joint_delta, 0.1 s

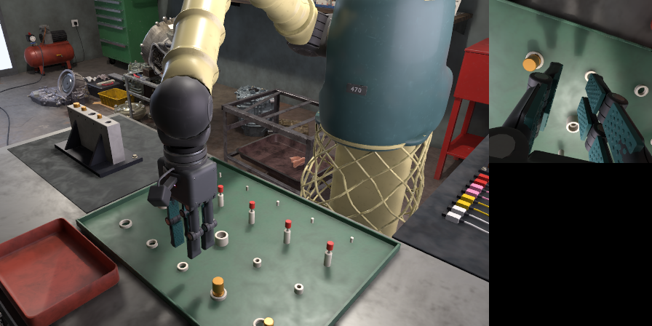R joints 121 1 28 64 -28 -63 38, 928 -19 95, -1 0 -100, -17 -99 0, 30. Torso joints 581. Camera 1323 344 522, -74 -48 -48, -55 84 0

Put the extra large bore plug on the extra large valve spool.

R473471507450504488506500
